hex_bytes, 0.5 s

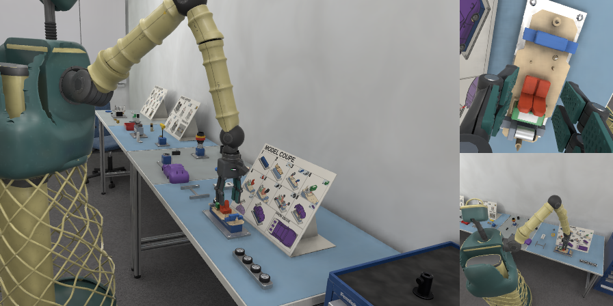R 23 517 1280, -1 100 1, -90 0 -43, 50. Base. Camera 1472, 1 26 97, 100 -6 0

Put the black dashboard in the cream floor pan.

7577F5771800800800685800800800
